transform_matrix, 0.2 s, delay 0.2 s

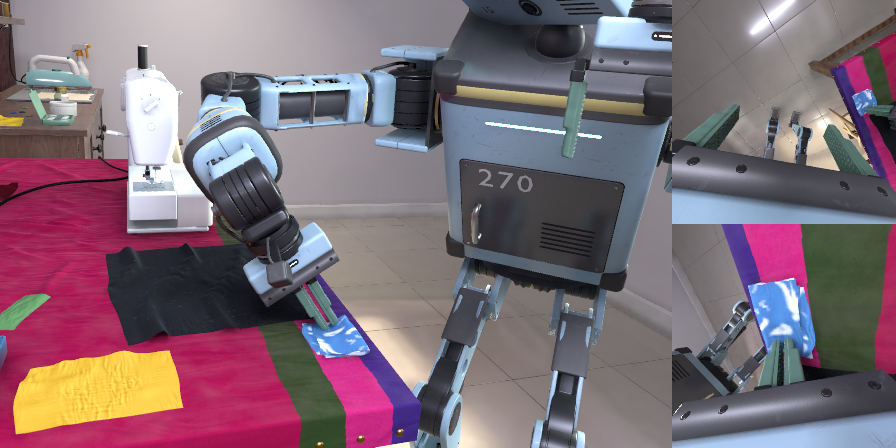R 480 -203 19, -38 38 -84, 59 -60 -54, 4. L 505 127 296, 0 0 -100, 0 -100 0, 110. Camera 1134 108 375, -87 -40 -29, -44 89 7
right matrix: 0.711 0.592 -0.380 0.480 0.703 -0.600 0.382 -0.203 -0.002 -0.538 -0.843 0.019; gripper: 0.004
left matrix: 1.000 0.001 0.000 0.505 0.001 -1.000 -0.001 0.127 0.000 0.001 -1.000 0.296; gripper: 0.110

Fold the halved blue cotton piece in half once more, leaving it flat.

right matrix: 0.702 0.606 -0.375 0.484 0.712 -0.599 0.367 -0.205 -0.002 -0.524 -0.852 0.017; gripper: 0.007
left matrix: 1.000 0.000 0.000 0.506 0.000 -1.000 0.000 0.126 0.000 0.000 -1.000 0.296
